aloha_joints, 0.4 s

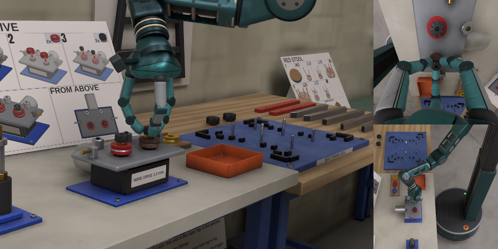R joints -37 32 62 37 -112 69, 394 316 110, 0 0 -100, 92 -40 0, 19, tips 0 -17 152, 16 9 152, -16 9 152. Torso joints 842. Camera -408 1066 356, 67 -71 -21, -72 -70 6
[-0.648, 0.561, 1.085, 0.650, -1.948, 1.211, 0.13, 0.000, -0.017, 0.152, 0.016, 0.009, 0.152, -0.016, 0.009, 0.152, 0.842]

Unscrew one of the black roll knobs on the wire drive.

[-0.625, 0.452, 1.271, 0.708, -1.727, 1.619, 0.19, 0.000, -0.024, 0.152, 0.021, 0.013, 0.152, -0.021, 0.012, 0.153, 0.842]
